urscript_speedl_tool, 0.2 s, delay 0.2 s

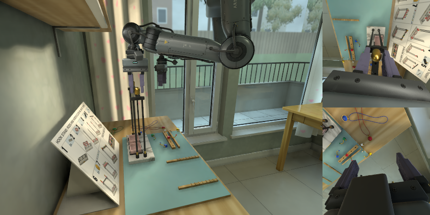R 4 165 1078, 0 100 0, 24 0 97, 94. L -101 126 657, -1 100 0, -100 -1 -10, 31. Base. Camera 472, -1 30 96, 100 2 0

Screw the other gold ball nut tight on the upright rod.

speedl(in_tool([0.000, 0.000, 0.000, 0.00, 0.00, 0.00]), a=5) # right
rq_move(0) # right
speedl(in_tool([-0.003, 0.002, 0.001, 0.03, -0.02, -0.58]), a=5) # left
rq_move(220) # left
set_base([0.000, 0.000, 0.00])
